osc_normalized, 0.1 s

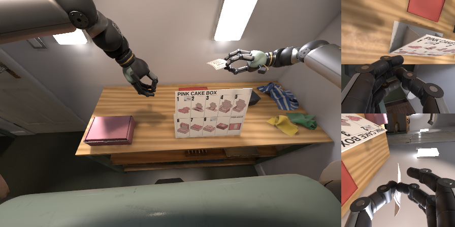R 625 -322 1189, 21 94 -26, 6 26 96, 0, tips 0 -10 145, 23 23 146, 0 4 141, -23 23 146. L 505 50 1165, 5 -40 -91, 11 -91 41, 0, tips 0 4 144, 23 -1 145, 0 -9 147, -23 -3 145. Base. Head -4 54. Camera 128 -5 1503, 58 -4 -81, -7 -100 0

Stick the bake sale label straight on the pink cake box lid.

[0.000, 0.000, 0.000, 0.000, 0.000, 0.000, 1.00, 0.000, 0.000, 0.000, 0.000, 0.000, 0.000, 0.000, 0.000, 0.000, 0.000, 0.000, 0.000, 0.000, 0.000, 0.000, 0.000, 0.000, 0.000, 0.99, 0.000, 0.000, 0.000, 0.000, 0.000, 0.000, 0.000, 0.000, 0.000, 0.000, 0.000, 0.000, 0.003, 0.171, -0.005, 0.000, 0.000]
